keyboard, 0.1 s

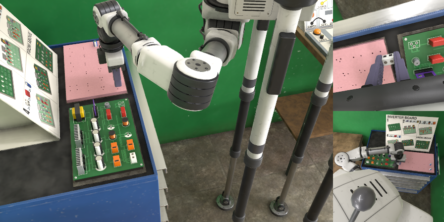R -165 705 866, 0 100 0, 23 0 -97, 21. Base. Camera 1732, -1 70 72, 100 2 0

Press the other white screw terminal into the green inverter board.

> d2 s9 x21
